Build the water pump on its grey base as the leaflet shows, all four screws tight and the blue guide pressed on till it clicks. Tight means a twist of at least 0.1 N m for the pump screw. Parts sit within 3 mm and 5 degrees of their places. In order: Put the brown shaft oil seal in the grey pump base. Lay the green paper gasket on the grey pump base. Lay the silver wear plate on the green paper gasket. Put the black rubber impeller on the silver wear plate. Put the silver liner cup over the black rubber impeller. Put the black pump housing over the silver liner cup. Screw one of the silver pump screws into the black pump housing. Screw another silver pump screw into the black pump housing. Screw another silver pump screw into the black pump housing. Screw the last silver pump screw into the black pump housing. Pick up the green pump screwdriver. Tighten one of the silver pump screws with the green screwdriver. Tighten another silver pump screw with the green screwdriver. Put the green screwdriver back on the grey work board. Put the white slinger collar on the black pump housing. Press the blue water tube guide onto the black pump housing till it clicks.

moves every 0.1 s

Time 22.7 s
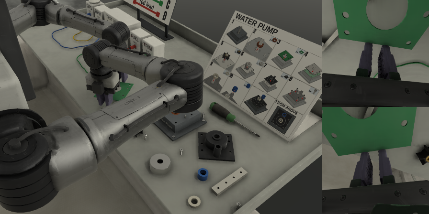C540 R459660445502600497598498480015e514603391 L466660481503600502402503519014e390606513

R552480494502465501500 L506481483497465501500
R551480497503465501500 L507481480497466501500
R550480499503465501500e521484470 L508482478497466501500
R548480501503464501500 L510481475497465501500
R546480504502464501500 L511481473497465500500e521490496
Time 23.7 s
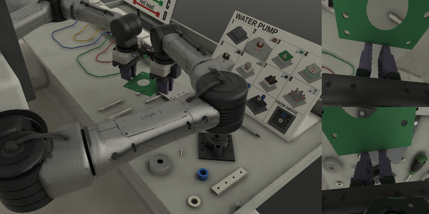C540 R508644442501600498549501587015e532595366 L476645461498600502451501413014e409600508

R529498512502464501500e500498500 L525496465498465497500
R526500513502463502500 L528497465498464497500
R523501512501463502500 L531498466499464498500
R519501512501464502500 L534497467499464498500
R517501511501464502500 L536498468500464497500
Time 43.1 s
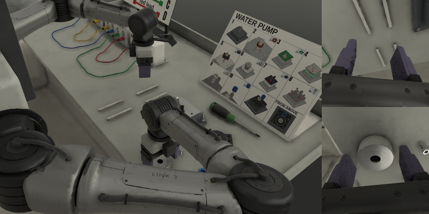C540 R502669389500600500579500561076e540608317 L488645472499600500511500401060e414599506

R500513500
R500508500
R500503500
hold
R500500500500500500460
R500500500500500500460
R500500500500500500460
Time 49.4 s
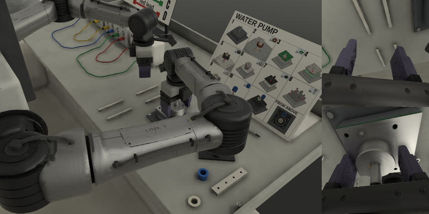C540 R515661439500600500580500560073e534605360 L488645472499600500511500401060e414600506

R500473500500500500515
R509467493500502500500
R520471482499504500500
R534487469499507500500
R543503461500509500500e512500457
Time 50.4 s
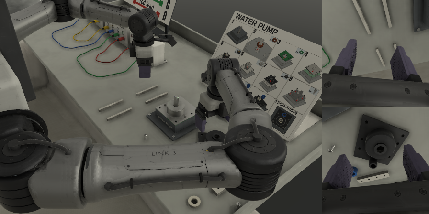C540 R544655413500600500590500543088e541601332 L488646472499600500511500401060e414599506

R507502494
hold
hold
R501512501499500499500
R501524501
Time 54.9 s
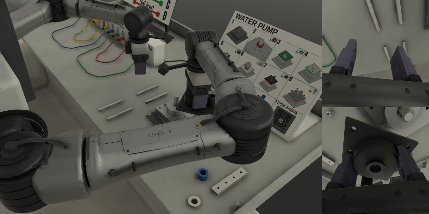C540 R527641429501600499474501597068e538595347 L483645477499600500511500401060e408600508

R473501526500441500500e493502526 L500499500
R474503525500442500500e492503526
R477500521500450500500e492501524
R482501517500461500500e493502519
R490501509500478500500e496500510 Le500498501
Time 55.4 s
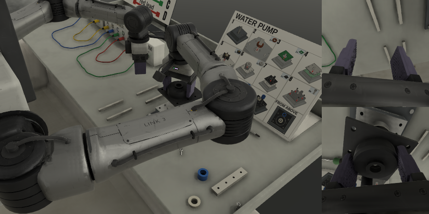C540 R516642440501600500409501543068e534596360 L483646478499600500511501401060e408600508

hold
R500499500501499500500
hold
hold
R500503500500500501500
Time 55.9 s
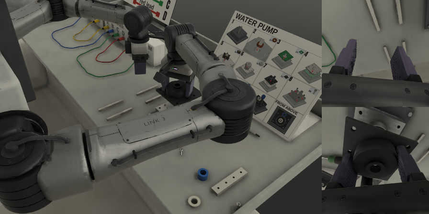C540 R515642440501600501408501540068e534595360 L483646477499600500511500401060e408600508

R499507499
R499511499
R499513500
R500519500
R500524500
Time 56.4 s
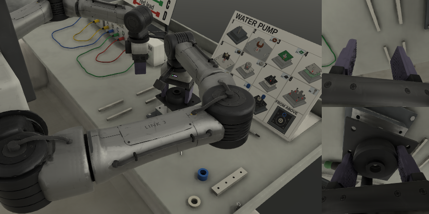C540 R515649440500600500408500540068e534599360 L484646477499600500511500401060e408600508

R500525499
R499522500
R500517500
R500512500
hold
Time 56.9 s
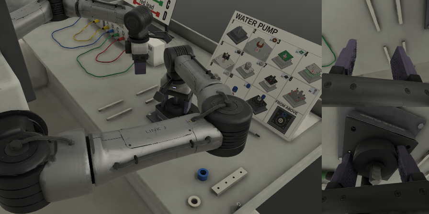C540 R515659439500600500408500540068e534605360 L483646477499600500511500401060e408600508

hold
hold
R500500500500500500515
hold
hold
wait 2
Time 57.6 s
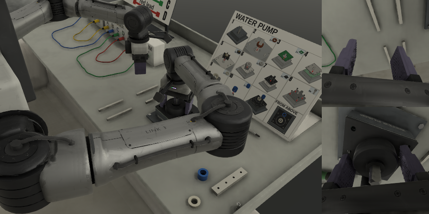C540 R515659439500600500408500540082e534605360 L483646477499600500511500401060e408600508

hold
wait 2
R500498500
R500486500
R500472499
R501465492e504479491
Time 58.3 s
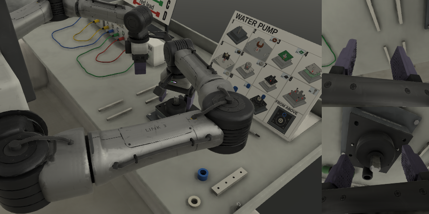C540 R515652439500600501408500540083e534603360 L484646478499600500511500401060e408600508

R501467481500500500460
R502478462500500500460
R502493447499500501460
R502507441
R502519444499500500460e508508448
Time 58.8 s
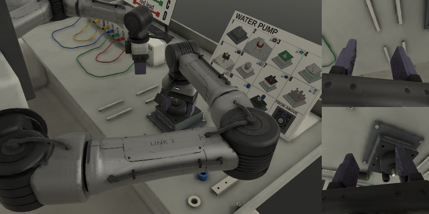C540 R516646417500600501408500540060e539598341 L484646477499600500511500401060e408599508

R502531450499500500460e505512451
R502538456499500501466
R501534466
R500525476
R500513487
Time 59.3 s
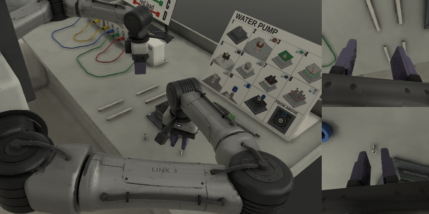C540 R516662398499600500408499540022e540605322 L483645477499600500511500401060e408600508

R500505495
hold
hold
R501508500500500499500
R502516500
R501518500
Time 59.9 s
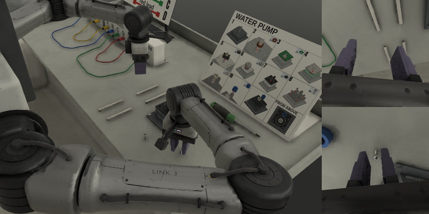C540 R517664398500600500408500540022e540608321 L484646477499600500511500401060e408600508

R501513500
R500507500500499500500
hold
hold
R500500500500500500478
hold
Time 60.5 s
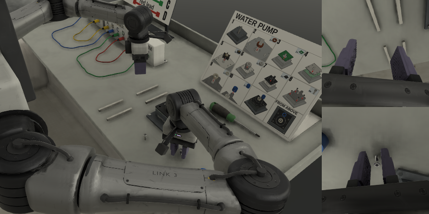C540 R517669398500600500408500539022e540609321 L483646477499600500511500401060e408600508

hold
hold
hold
hold
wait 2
R499487504
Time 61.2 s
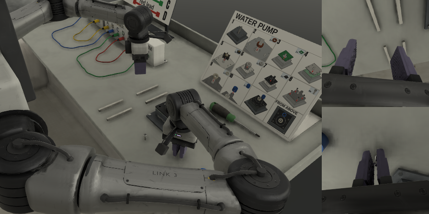C540 R517669398500600500408500539010e540610321 L483646477499600500511500401060e408600508

R497473510500501500500
R494459517
R491455523500501500500e502475523
R487461534500502500500
R483473544500503500500
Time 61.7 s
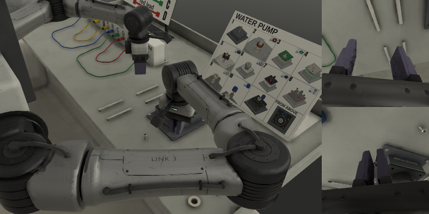C540 R513651408500600500409500541010e541600331 L484646477499600500511500401060e408600508

R479487551500503500500
R479497553500503500500
R480508552e486504555
R482514548501502500500e484506549
R486517537501502500500
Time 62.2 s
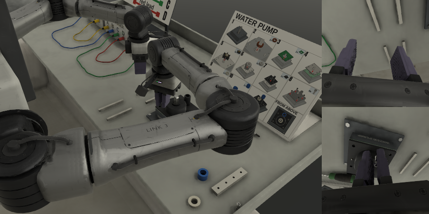C540 R503650434500600499411500545010e535600359 L484645478499600501511501401060e408599508

R490517525501502500500
R495511512
hold
R501501500
hold
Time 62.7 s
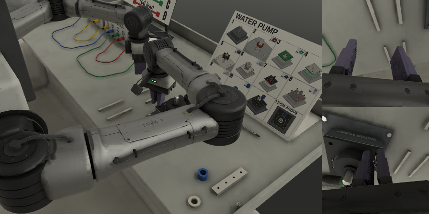C540 R501655441500600500412500547010e532603365 L484646477499600500511500401060e408600508

R500501500
R500504499
R500507499
R500509499
R500510500
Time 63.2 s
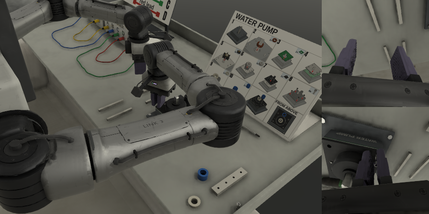C540 R501657440500600500412500547010e532604365 L483646477499600500511500401060e408600508

R500511500
R500511500500504500500
R499507501500521500500
R498503503500540500500e498502504
R498502504500550500500
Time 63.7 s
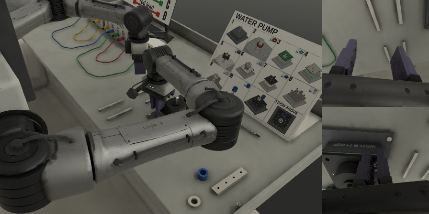C540 R500661441500600500428500569010e531607366 L483646477499600500511500401060e408600508

R499502504500552500500
R500502505500553500500
R501502505500553500500e498504503
R502502505500553500500e498501504
R502502505500549500500
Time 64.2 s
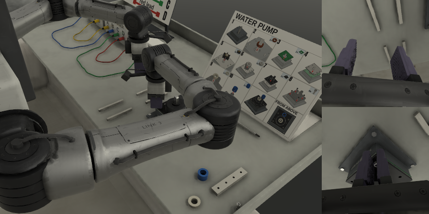C540 R499661443500600500512500599010e530608368 L483646478499600500511501401060e408599508

R502502503500532500500
hold
R502502500500503500500
hold
hold
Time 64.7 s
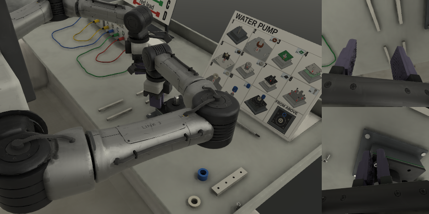C540 R499661444500600500539500592010e530608368 L483646477499600500511500401060e408600508

R501502500500500500515
hold
R501501502
R501501505
R500500507500500500505
R498499504500500500493
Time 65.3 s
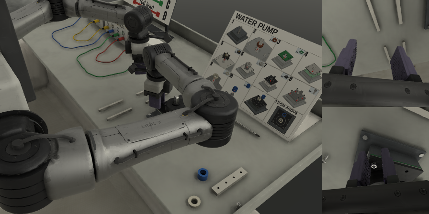C540 R499661446500600500539501592025e529609370 L484646477499600500511500401060e408600508

R496501495
R495504488
R499504488
R505501493
R507501490
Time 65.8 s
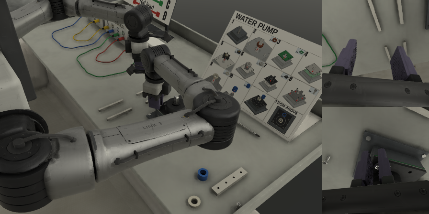C540 R499661444500600501539499592014e530609368 L483645478499600501511501401060e408600508

R508501491
R508499498
R507498506
R501497508
R497498509
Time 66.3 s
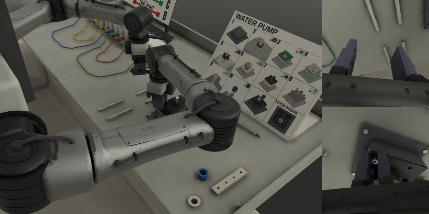C540 R502661443499600499539501592012e530609368 L483646477499600500511500401060e408600508

R494498510
R491498510
R488500503
R491503495
R499503491
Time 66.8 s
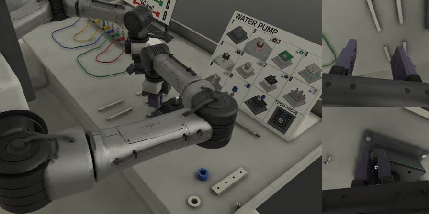C540 R498661444500600500539500592013e530609369 L483645478499600501511501401060e408600508

R504503491
R506503490
R508503491
R508501498
R507499506e497494507
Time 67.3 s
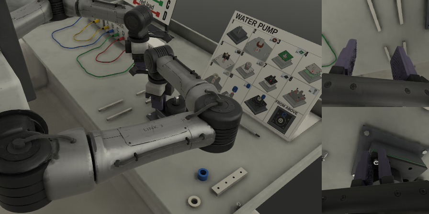C540 R501661443500600501539499592012e531610366 L484645478499600500511501401060e408600508

R501498508e496494509
R497497509
R494498510
R491498510
R489500504
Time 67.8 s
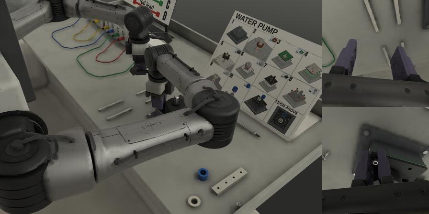C540 R500661444500600498540502592012e530608369 L484646477499600500511500401060e408600508

R490503496
R499503491
R504503490
R506503490
R507502491
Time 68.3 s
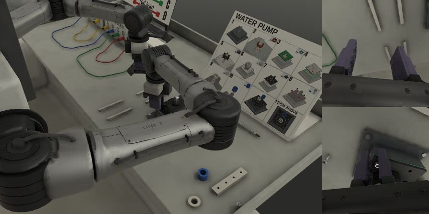C540 R499662443500600502539499592013e531609367 L483645478499600501511501401060e408600508

R508500498
R507498506
R501498508
R497498509
R494498510
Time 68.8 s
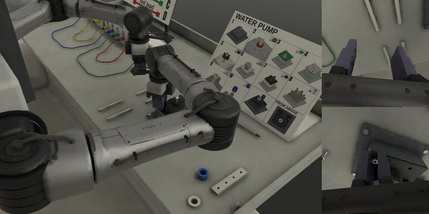C540 R502662443500600498540502592011e530609368 L484646477499600500511500401060e408600508

R491498510
R488500504
R490503495
R499503491
R504503491
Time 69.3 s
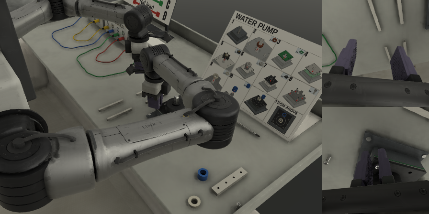C540 R498661444500600501539499592013e530609368 L483645478499600501511501401060e408599509

R506503490
R507502490
R506502491
hold
hold
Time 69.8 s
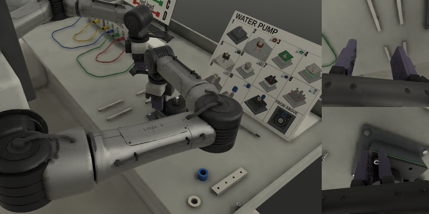C540 R501662443500600502539499592013e531609366 L483645478499600501511501401060e408600508

hold
hold
hold
hold
hold
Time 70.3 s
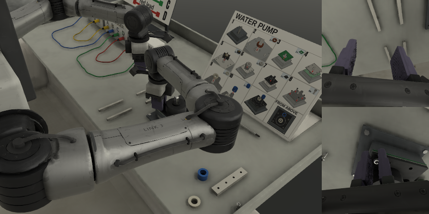C540 R501662443500600502539499592013e531609366 L484645478499600501511501401060e408600508

hold
hold
R503500500
R505498507
R501498509
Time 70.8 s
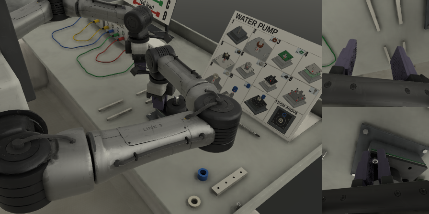C540 R502662443499600500539501592012e531609367 L484646477499600500511500401060e408600508

R497498510
R494498511
R491498510
R488501504
R489504495e503501494
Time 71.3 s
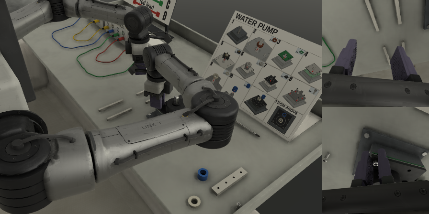C540 R499661444500600499540501592012e529609369 L483646477499600500511500401060e408600508

R498504490e505498491
R503503490e504500492
R507503490e504502491
R510503490e503500494
R510501497
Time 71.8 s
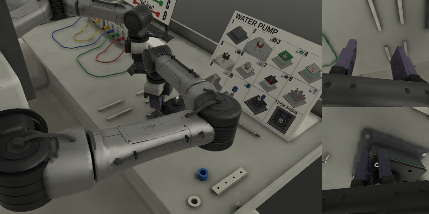C540 R500662443500600502539499592013e531609367 L483645478499600501511501401060e408599508

R508499505
R502498509
R498498509
R495498510
R492498510
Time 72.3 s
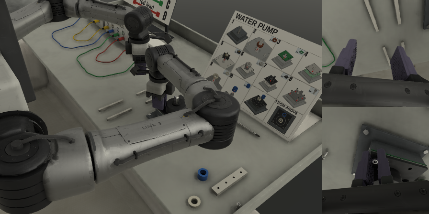C540 R501662443500600498540502592011e530608368 L484646477499600500511500401060e408600508

R489500504
R490504495
R498504490
R504503490
R506503490
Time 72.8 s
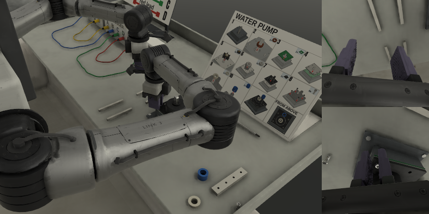C540 R499662444500600501539499592014e530609368 L483645478499600501511501401060e408600509

R508503491
R509501498
R509499505
R503498508
R498498509
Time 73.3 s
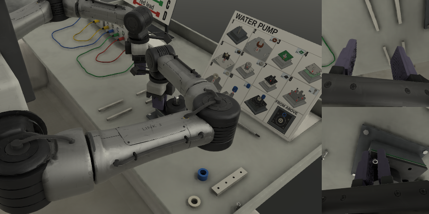C540 R501662443499600499539501592011e530609368 L483646477499600500511500401060e408600508

R495498510501500499500
R492498510
R489501503
R489503495
R497504491
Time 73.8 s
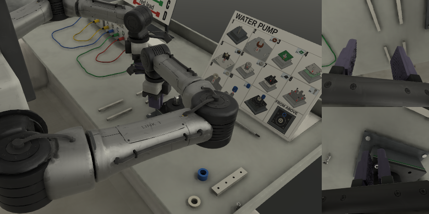C540 R498662444500600500540500592013e530609369 L483645478499600501511501401060e408600508

R503503490
R506503490
R509503490
R511501497
R509499505
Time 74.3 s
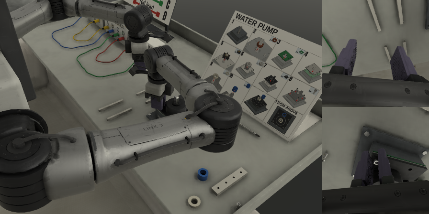C540 R501662443500600501539499592012e531609366 L484645478499600500511501401060e408600508

R502498509
R498498510
R495498510
R491498510
R488500504e499499502
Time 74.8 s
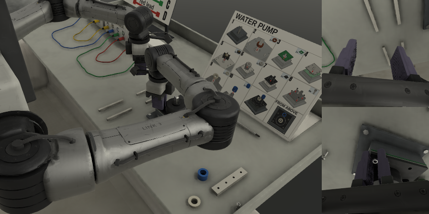C540 R501661443500600498540502591012e530609369 L484646477499600500511500401060e408600508

R488503496e503500494
R498504490e505501490
R504503490e504501492
R506503490e504500492
R507503490
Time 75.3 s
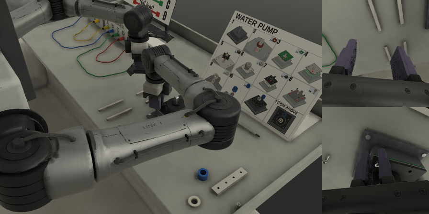C540 R499662444500600502539498592013e531609367 L483645478499600501511501401060e408600509

R506503490
hold
hold
hold
hold
